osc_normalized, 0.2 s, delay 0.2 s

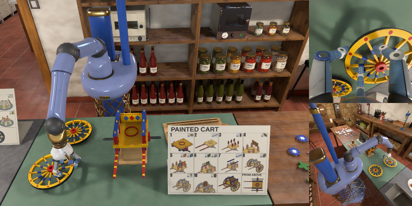R 643 -94 48, 1 -6 -100, 17 -98 7, 63, tips 0 -38 146, 35 20 146, -34 20 146. Base. Camera 1360 317 937, -80 1 -60, 2 100 -2

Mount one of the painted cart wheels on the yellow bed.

[-0.030, 0.073, 0.113, 0.201, 0.012, -0.026, 0.33, 0.000, 0.000, 0.000, 0.000, 0.000, 0.000, 0.000, 0.000, 0.000, 0.000, 0.000, 0.000]
